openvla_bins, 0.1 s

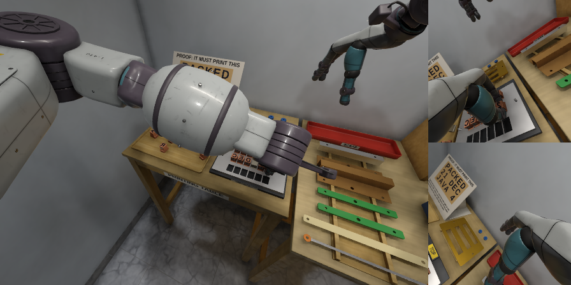R 343 -167 486, 0 70 72, -5 -71 70, 119, tips 21 -14 152, 30 130 154, 6 130 154. L 180 77 539, 0 65 76, -33 72 -61, 4, tips 22 -41 153, 24 -75 155, 9 -56 78. Base. Head -3 46. Camera 487, 0 -70 -72

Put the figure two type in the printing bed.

128 128 128 128 128 128 255 128 128 128 128 128 128 128 128 128 128 128 128 128 128 128 0 127 131 129 127 124 129 128 128 128 128 128 128 128 128
